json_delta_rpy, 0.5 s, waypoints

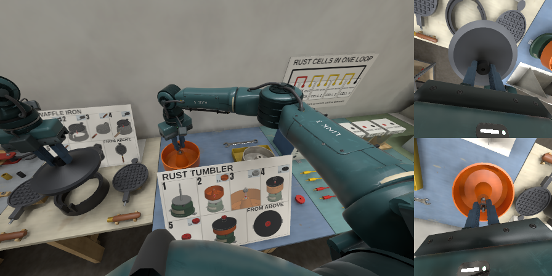R 551 -35 205, 1 -1 -100, -40 92 -1, 16. L 497 306 289, 1 0 -100, -1 -100 0, 27. Base. Head -16 41. Camera 111 -23 616, 73 -21 -66, -27 -96 0

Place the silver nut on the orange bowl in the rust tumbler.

{"right": {"position": {"x": 0.3, "y": 0.0, "z": -13.2}, "rotation": {"roll": 0.0, "pitch": -0.1, "yaw": -0.2}, "grip": 0.00}, "left": {"position": {"x": -0.1, "y": 0.0, "z": 0.4}, "rotation": {"roll": 0.2, "pitch": 0.2, "yaw": -0.3}, "grip": 0.01}, "base": {"forward": -0.1, "left": 0.1, "turn_left": 0.0}, "head": {"pan": 0.0, "tilt": -0.1}}
